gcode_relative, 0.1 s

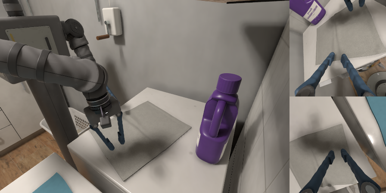R 655 -76 911, 14 7 -99, -39 -91 -12, 23. L 496 78 920, 68 18 -71, -45 -66 -60, 24. Camera 948 -305 1303, -50 70 -51, 83 56 -3

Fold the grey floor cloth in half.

T1 G91 G1 X-8.1 Y2.2 Z0.0 A0.7 B1.2 C-3.6 S23.1
T2 G91 G1 X0.7 Y9.9 Z0.2 A3.3 B1.8 C-2.0 S23.7
